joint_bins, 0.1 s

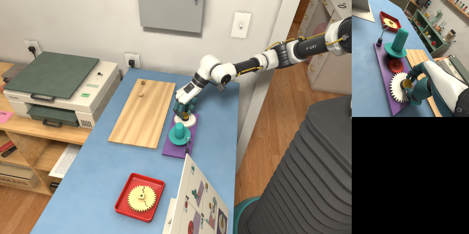R joints -8 49 106 48 -53 0, 430 -415 56, 4 1 -100, 98 20 4, 21, tips 14 29 124, 24 66 125, 6 64 125, -10 41 57, -21 41 52. Torso joints 441. Base. Camera 700 273 783, -22 -67 -71, -95 30 2

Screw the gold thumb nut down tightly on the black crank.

127 128 128 128 129 129 17 128 128 128 128 128 128 128 128 128 128 128 128 128 128 128 128 128 128 128
